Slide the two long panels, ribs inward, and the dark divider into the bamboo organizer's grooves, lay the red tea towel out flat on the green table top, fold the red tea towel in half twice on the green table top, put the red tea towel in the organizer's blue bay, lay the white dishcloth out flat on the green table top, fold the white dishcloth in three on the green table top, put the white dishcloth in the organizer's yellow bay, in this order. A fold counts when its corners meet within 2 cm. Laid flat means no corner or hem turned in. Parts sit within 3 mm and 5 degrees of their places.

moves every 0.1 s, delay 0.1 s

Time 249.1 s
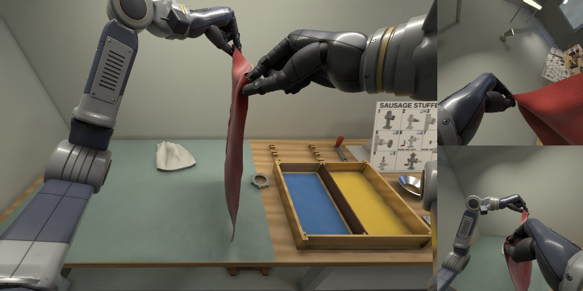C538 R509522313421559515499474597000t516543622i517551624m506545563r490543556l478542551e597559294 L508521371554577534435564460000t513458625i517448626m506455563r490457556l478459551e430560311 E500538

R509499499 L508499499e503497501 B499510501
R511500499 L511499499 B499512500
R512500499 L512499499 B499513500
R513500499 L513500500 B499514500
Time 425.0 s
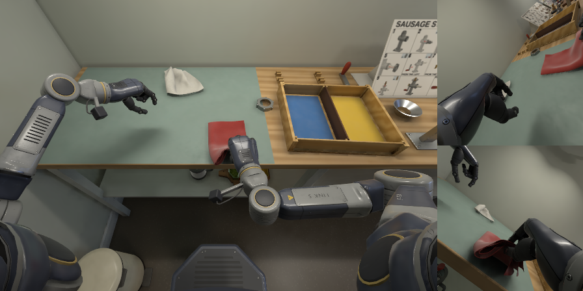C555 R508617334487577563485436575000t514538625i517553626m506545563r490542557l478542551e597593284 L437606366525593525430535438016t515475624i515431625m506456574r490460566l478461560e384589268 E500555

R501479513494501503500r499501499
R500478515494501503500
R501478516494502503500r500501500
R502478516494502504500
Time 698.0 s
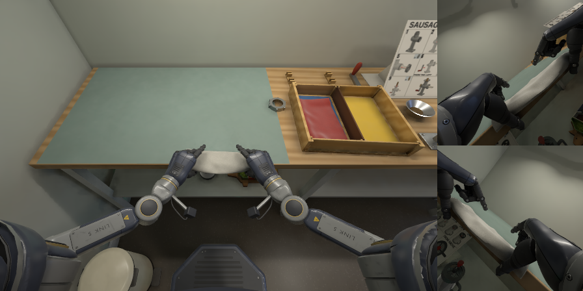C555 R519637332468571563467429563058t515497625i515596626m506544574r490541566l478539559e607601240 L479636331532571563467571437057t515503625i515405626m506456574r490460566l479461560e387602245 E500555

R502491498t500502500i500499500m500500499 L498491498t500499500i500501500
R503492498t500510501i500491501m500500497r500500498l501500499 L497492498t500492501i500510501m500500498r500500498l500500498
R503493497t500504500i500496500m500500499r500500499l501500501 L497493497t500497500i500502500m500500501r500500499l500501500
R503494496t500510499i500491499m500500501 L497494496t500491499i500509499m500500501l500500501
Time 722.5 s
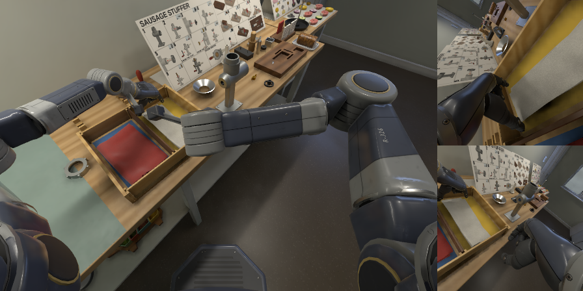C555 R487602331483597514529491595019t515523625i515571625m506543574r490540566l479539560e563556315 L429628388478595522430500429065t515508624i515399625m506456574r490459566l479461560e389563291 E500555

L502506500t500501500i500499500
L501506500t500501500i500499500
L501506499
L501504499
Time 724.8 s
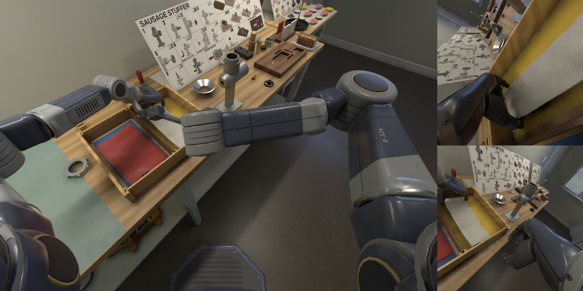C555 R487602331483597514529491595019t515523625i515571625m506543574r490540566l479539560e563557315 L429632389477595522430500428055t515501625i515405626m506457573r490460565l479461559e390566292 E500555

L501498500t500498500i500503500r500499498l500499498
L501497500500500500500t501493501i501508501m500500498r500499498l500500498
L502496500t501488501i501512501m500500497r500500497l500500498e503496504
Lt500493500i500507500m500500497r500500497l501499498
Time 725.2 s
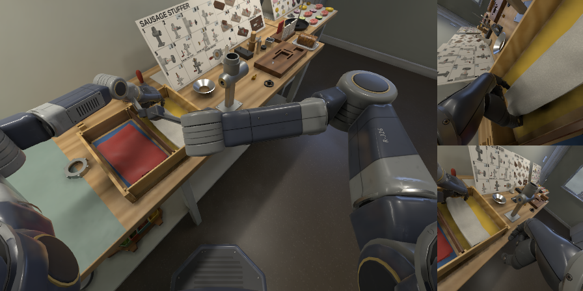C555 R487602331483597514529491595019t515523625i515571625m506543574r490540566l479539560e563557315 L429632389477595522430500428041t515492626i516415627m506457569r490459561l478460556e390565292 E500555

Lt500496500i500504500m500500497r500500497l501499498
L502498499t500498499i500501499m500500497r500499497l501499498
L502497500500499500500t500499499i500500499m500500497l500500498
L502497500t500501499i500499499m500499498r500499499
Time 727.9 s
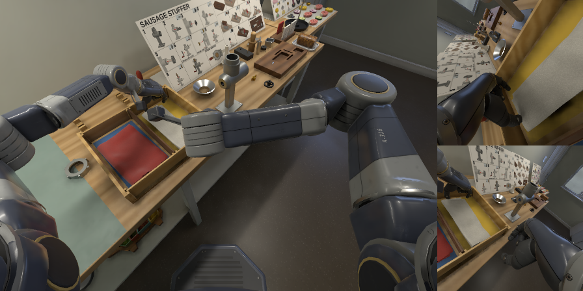C555 R487602331483597514529491595019t515523625i515571625m506543574r490540566l479539560e563557315 L432628393477595522422496437039t515491625i515417626m506457574r490460566l479461560e395565297 E500555

L508500506499506502500t500491500i500512500
L506499504499504501500t500492500i500513500
L504499502499502501500t500491500i500513500
Lt500489500i500507500
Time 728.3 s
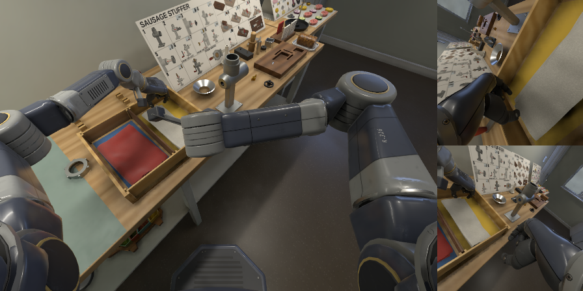C555 R487602331483597514529491595019t515523625i515571625m506543574r490540566l479539560e563557315 L435628396477595522418493444020t515479625i515432626m506457574r490460566l479461560e399566300 E500555

Li500503499
Lt500492498i501510497m500500499r500500499l500500499
Lt500497500i500502500m500499500r499500500l499500500
Lt500494498i500504499m500500499r500500499l500500499
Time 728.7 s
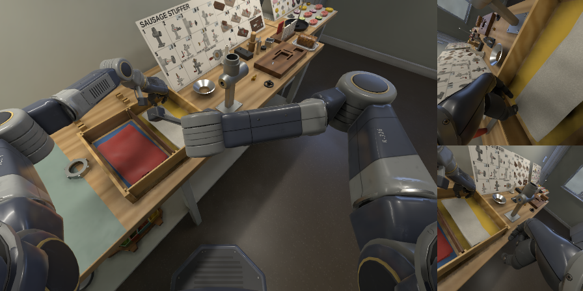C555 R487602331483597514529491595019t515523625i515571625m506543574r490540566l479539560e563557315 L435628396477595522417492444004t515468624i516442624m506457574r490460566l479461559e399566300 E500555

Lt500500501i499496501m500500501r500500501l500500501
Lt500500501r501500500l501500500
Lt500501501
hold
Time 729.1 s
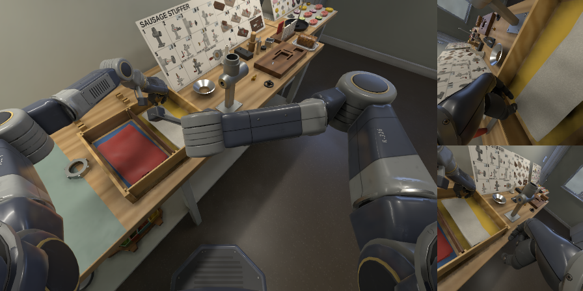C555 R487602331483597514529491595019t515523625i515571625m506543574r490540566l479539560e563557315 L435628396477595522417492444004t515467625i516440625m506456575r491460566l479461559e399566300 E500555

L501499499500501500500r499500500
L500500499
L500501498500501500500
L500502498500503500500
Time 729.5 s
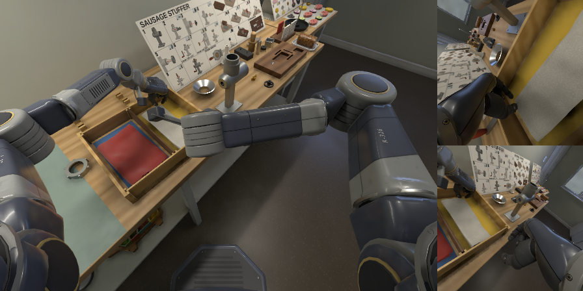C555 R487602331483597514529491595019t515523625i515571625m506543574r490540566l479539560e563557315 L435629396477595522416492446004t515467625i516440625m506456575r490460566l479461559e399567300 E500555

L500504498501504500500
L500505499501504500500
L499504499500503500500
L500503498
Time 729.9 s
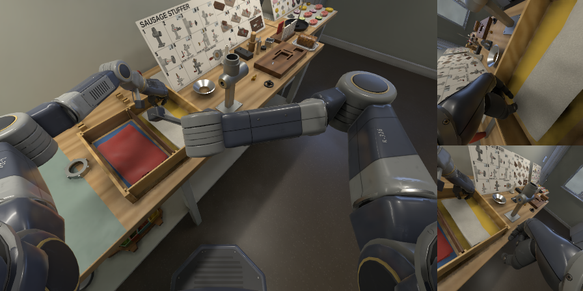C555 R487602331483597514529491595019t515523625i515571625m506543574r490540566l479539560e563557315 L434631396478595524414493450004t515467625i516440625m506456575r490460566l479461559e400569300 E500555

L501503498
L501502498
L501502498
Lt500501500e502498502
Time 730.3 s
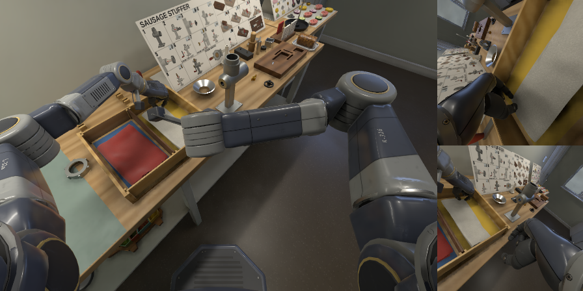C555 R487602331483597514529491595019t515523625i515571625m506543574r490540566l479539560e563557315 L434632396478595524414493450004t515467625i516440625m506456575r490460566l479461559e400570300 E500555

L500501499
R501500499
hold
Li500498501
hold
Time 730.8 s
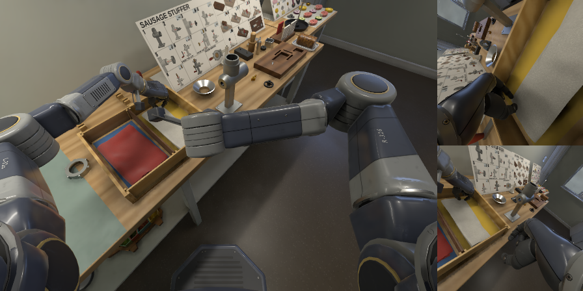C555 R487603331483597514529491595019t515523625i515571625m506543574r490540566l479539560e563557315 L434632396479595524414493450004t515467625i516440625m506456575r490460566l479461559e400569300 E500555

L500501498500500500500
L500502498502500496500
L500503498504500492500
L500502498503500494500t500501499i499497500
hold
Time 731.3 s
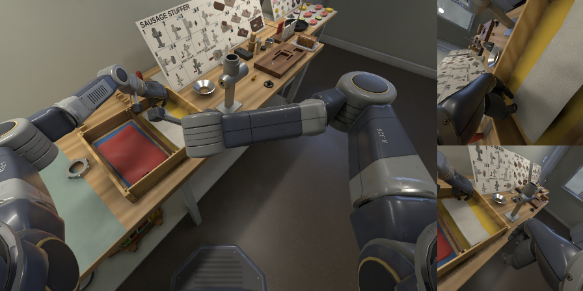C555 R487603331483597514529491595019t515523625i515571625m506543574r490540566l479539560e563557315 L434633396485595527413501450005t514468624i516439626m506456575r490460566l479461559e398572298 E500555

Li500500499
L501502499t501500501i500501500
Lt502500501
hold
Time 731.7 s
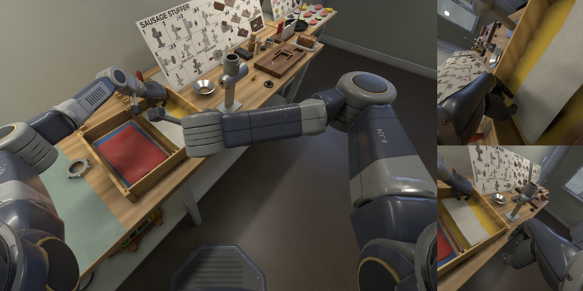C555 R487603331483597514529491595019t515523625i515571625m506543574r490540566l479539560e563557315 L434633396486595528413502450005t514468624i515439626m506456575r490460566l479461559e398573298 E500555

Lt501498500i500502500
L501502500t502497500i501504499m500500499
L502503501t501499500i500503500
L503503501t501496499i501504499
L503503500t502488496i502511496m500500497r500500497l500499498
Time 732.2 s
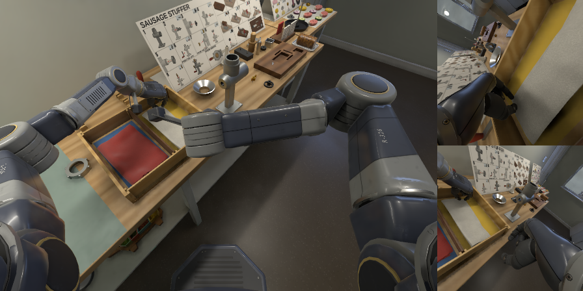C555 R487603331483597514529491595019t515523625i515571625m506543574r490540566l479539560e563557315 L435633396486595528413502450003t514468624i516442625m506456574r490460566l479461559e399573298 E500555

L503503500t501497499i500502499m500500501r501500500l500500501
L503502500501501499500t502488496i501509496m500500499r500500499l500500499
Lt504479492i503517492m500500497r500500497l500500498
Lt505472488i505523488m500500497r500500497l501500497
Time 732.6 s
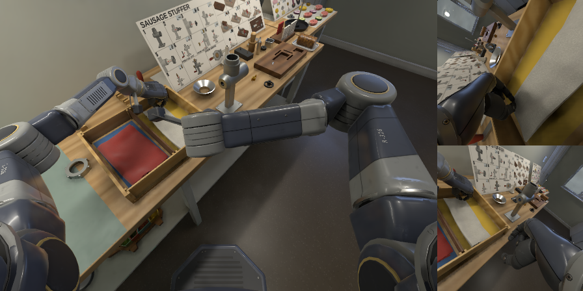C555 R487603331483597514529491595019t515523625i515571625m506543574r490540566l479539560e563557315 L435633397486595528413502451000t514460622i518452621m506456572r490460564l479461558e399573298 E500555

Lt505477489i504519490m500500497r500500497
Lt505479490i503517490m500500497r500500497l501499498
L501500499t506482492i503515492m500500497l500500498
Lt505485494i502512494m500500497r500500497l500500498
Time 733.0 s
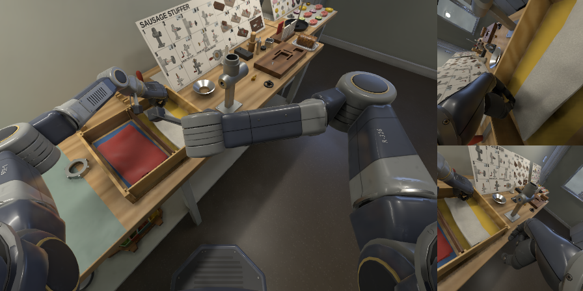C555 R487603331483597514529491595019t515523625i515571625m506543574r490540566l479539560e563557315 L435633397487595529413503451000t512457621i518454621m506456568r490460560l479460555e399573298 E500555

Lt505488496i501509496m500500497r500499497l500500498
L501499498t505490497i501507497m500500497l500499498
L501498498t505491497i501506498m500500497r500499498l500499498
L501497499t505492498i501505499m500499498r500499498
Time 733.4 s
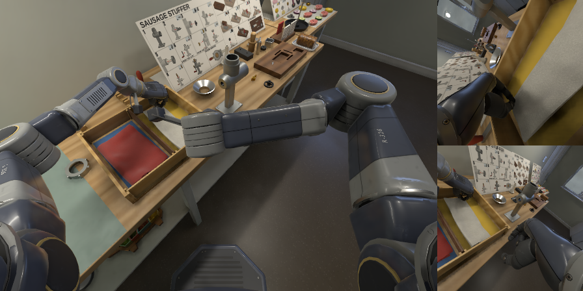C555 R487603331483597514529491595019t515523625i515571625m506543574r490540566l479539560e563557315 L435633396487595528413503451000t512458622i518453622m506456564r490459557l479460552e399573298 E500555

L501497499t504494499i500503499l500499499
L501496499t504495499i500502499m500499499r499499499l500499499
L501495499t503497500i500501500r499498500
L501495498t503499500i500499501m500500501r500499501
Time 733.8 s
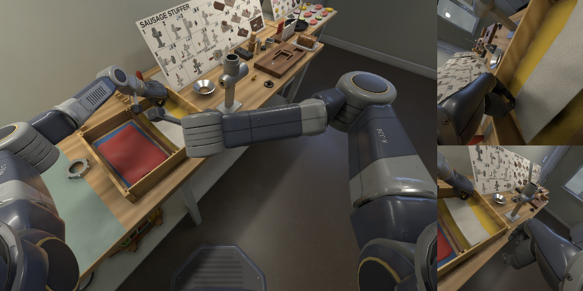C555 R487603331483597514529491595019t515523625i515571625m506543574r490540566l479539560e563557315 L435631396487595528413503451000t513460623i517451624m506455563r490457556l478458551e399573298 E500555

L501495498t503503501i499493502m500502511r500502510l501502508
L501495499t502503501
L501494499
L501495499
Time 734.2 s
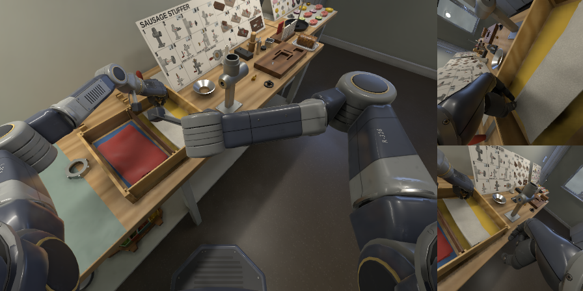C555 R487603331483597514529491595019t515523625i515571625m506543574r490540566l479539560e563557315 L435630396487595529413503451000t515462624i516445625m506457574r490460566l479460559e398572297 E500555

L501495499
hold
hold
hold
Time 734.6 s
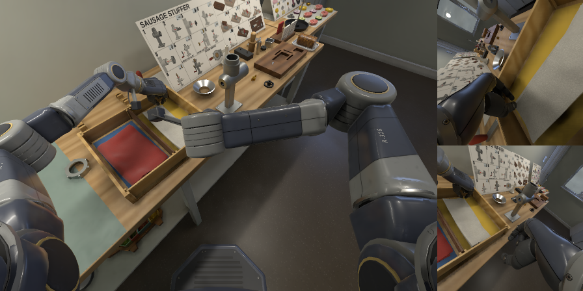C555 R487603331483597514529491595019t515523625i515571625m506543574r490540566l479539560e563557315 L435629396487595529413503451000t515463624i516444625m506457574r490460566l479460559e398571297 E500555

L501497498i499499500
L501495498t500503500i499497500
L501491499
L501487499t500504500i499496500
L501485499t500503500i499496500e499489503
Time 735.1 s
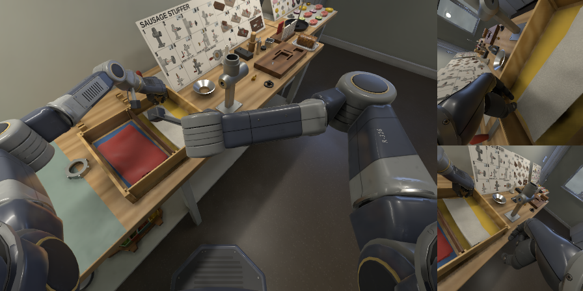C555 R487603331483597514529491595019t515523625i515571625m506543574r490540566l479539560e563557315 L435625396487595528413503451001t515466624i516441625m507457574r490460566l479460559e397570297 E500555

L501485499t500503500i499496500
L501485499t500503500i499496500
L501485498t501503500
L500489498i500498500
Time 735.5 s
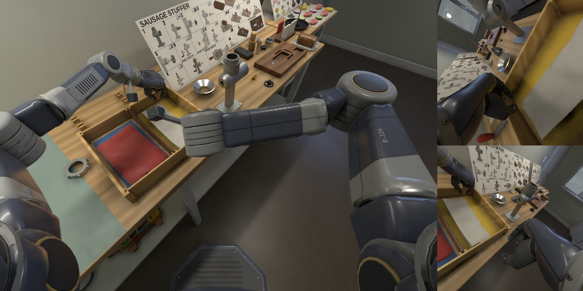C555 R487602331483597514529491595019t515523625i515571625m506543574r490540566l479539560e563557315 L436619396487595529413503451007t514469624i515437625m507457574r490460566l479460559e396565297 E500555

L501493498
Lt500501500
hold
hold
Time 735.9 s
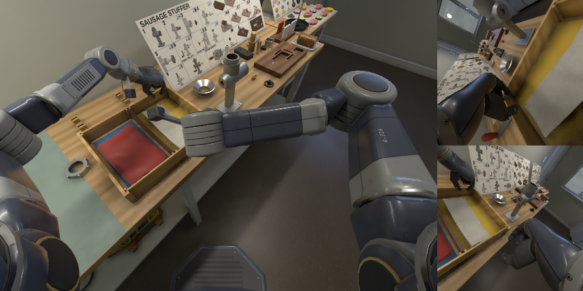C555 R487602331483597514529491595019t515523625i515571625m506543574r490540566l479539560e563557315 L436617396487595528413503451009t515471624i515436625m507457574r490460566l479460559e396564297 E500555

hold
hold
hold
L501499499
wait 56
R502499499t500498500i500501500 L501494498t500501500i500499500
R504498500t500496500i500504500 L501488497t500503500i500497500
R506497501t500496500 L501480494
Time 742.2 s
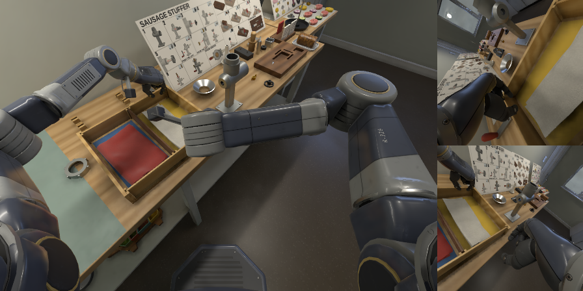C555 R488602331483597514529491595022t515521625i515572625m506543574r490540566l479539560e564557315 L436615396487595529413503451011t515472624i516435625m507457574r490460566l479460559e395563297 E500555

R508497501t501497500i500503500 L501474490t500504500i500496500
R510497501t501495500i500504500 L500472487e492483495
R511497501t500496500 L500473485t500503500i500496500
R512497501t500493500i500506500 L500476479t500505500i499494500
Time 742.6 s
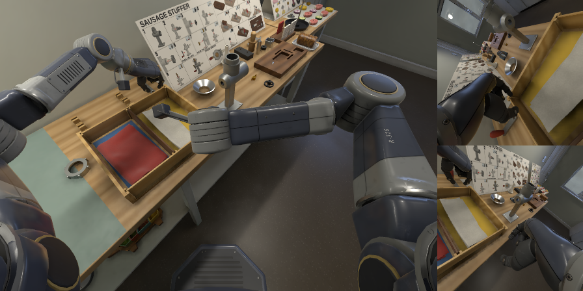C555 R491601332483597514529491595028t515517625i515577625m506543574r490540566l479539560e568556314 L435605392487595529413503451016t515475624i516432625m507457574r490460566l479460559e391557294 E500555

R512497502t500497500i500503500 L499479473t500504500i499496500
R511496502t500493500i500507500 L497482467t500508500i500492500
R511496502t500497500i500503500 L496485463t500504500i500497500e481488474
R512496502t500492500i500508500 L496487460t500510500i500490500
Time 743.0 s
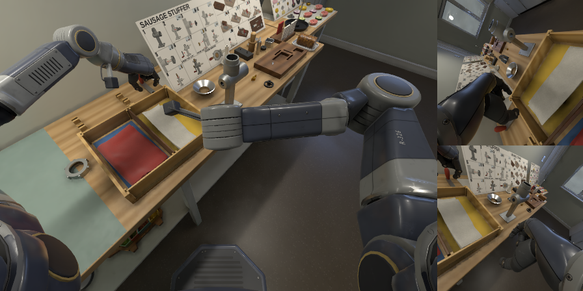C555 R496600333483597514529491595037t515511625i515583625m506543574r490540566l479539560e574556312 L434597379486595529413503451026t515482624i515424625m507457574r490460566l479460559e382552283 E500555

R512496502t500497500i500503500e514496496 L496488459t500503500i500497500
R512496503t500491500i500509500 L496488458t500510500i500490500e485492469
R511496503t500496500i500504500 L495488458499500500500t500503500i500498500
R512496503t500491500i500509500 L495488457t500510500i500490500
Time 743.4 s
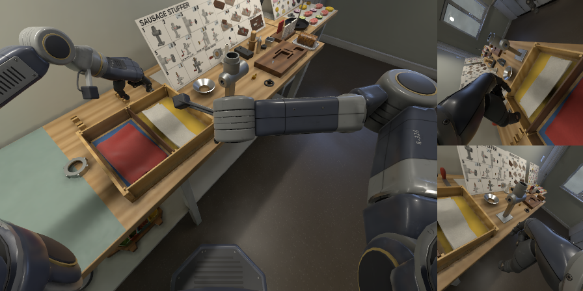C555 R501597335483597514529491595049t515503625i515591625m506543574r490540566l479539560e579553310 L432590362486595529413503450038t515490624i515416626m507457574r490460566l479460559e375547268 E500555

R512498502t500495500i500504500 L495489457t500503500i500497500e489494464
R512497502t500491500i500508500 L495489457t500511500i500490500
R512497503t500495500i500504500 L496489458t500505500i500496500
R512497503t500493499i500506499 L497490460t500511500i500489500e496497465
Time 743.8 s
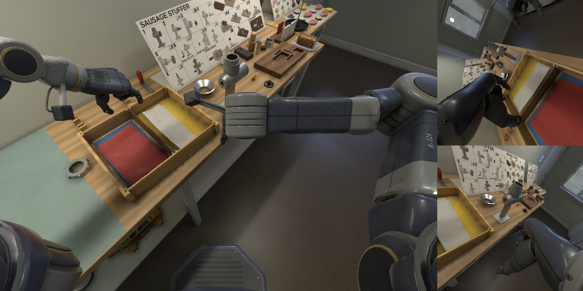C555 R506597336483597514529491595062t515494624i515600625m506543574r490540566l479539560e585554308 L429587343486595529413503450052t515499625i515407626m507457574r490460566l479460559e370547251 E500555

R510497503 L497490463t500505500i500495500
R508497502t500496499i500505499 L497492472t500510498i500490498
R505498501 L498495483
R503499500 L499497492
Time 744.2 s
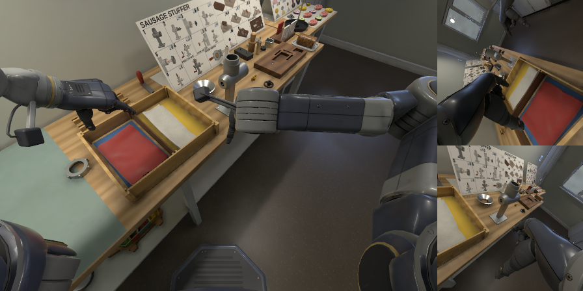C555 R509596338483597514529491595071t515488623i515605624m506543574r490540566l479539560e588554306 L427583329486595529413503450068t515510623i515396624m507457574r490460566l479460559e370547239 E500555

hold
hold
hold
hold
